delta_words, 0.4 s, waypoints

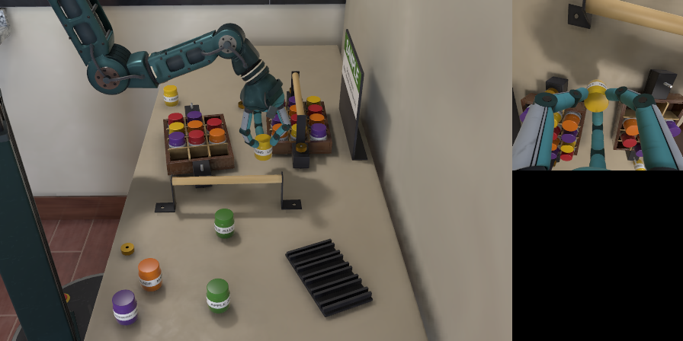R 9 689 1077, 1 100 0, -95 1 30, 32, tips 0 -25 151, 19 11 152, -22 13 152. Base. Camera 1632, 0 59 81, 100 1 0

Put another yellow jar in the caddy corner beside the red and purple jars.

R left 42 up 37 away 75 ccw 4 close 15t500529485i465480473m536479474 B500500500
